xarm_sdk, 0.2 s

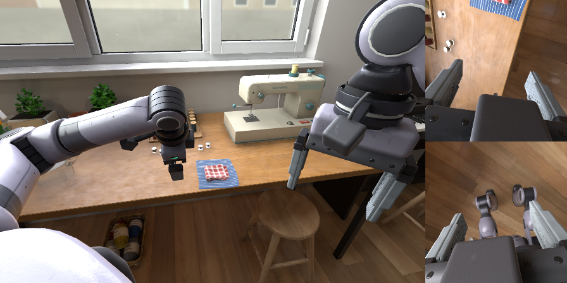R 403 27 1015, 0 0 -100, 0 -100 0, 94. L 425 370 920, 35 35 -87, -62 -61 -50, 94. Camera 132 51 1230, 70 48 -52, 57 -82 0
right.set_servo_cartesian([402.7, 26.8, 1014.6, -180.0, 0.0, 0.0])
right.set_gripper_position(850)
left.set_servo_cartesian([424.8, 370.2, 919.8, -150.3, 0.2, -45.2])
left.set_gripper_position(850)

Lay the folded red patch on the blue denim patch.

finish()
